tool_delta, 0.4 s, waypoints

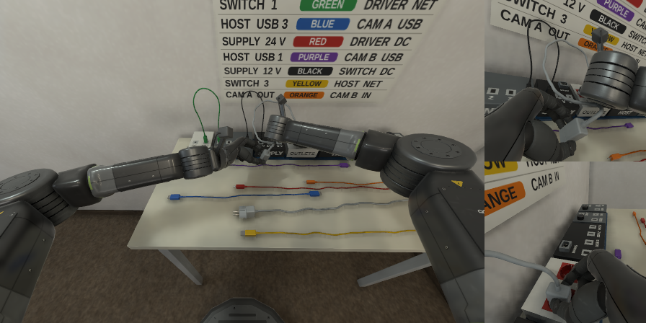R 217 395 546, 4 74 67, 100 -5 -1, 7, tips 20 30 124, 16 60 125, 6 45 63, -10 43 56, -22 42 50. L 64 354 381, 85 52 3, 1 4 -100, 19, tips 12 -29 124, 24 -62 125, 7 -64 125, -10 -43 56, -22 -42 51. Base. Head 0 35. Camera 465, 0 70 71, 100 0 0

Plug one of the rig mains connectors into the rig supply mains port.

R488499511500497500493t500530487i506468484m500500500r500500500l500500500 L502499500500500500485t509477492i498509496m499512495r500500500l500500500 B500500500
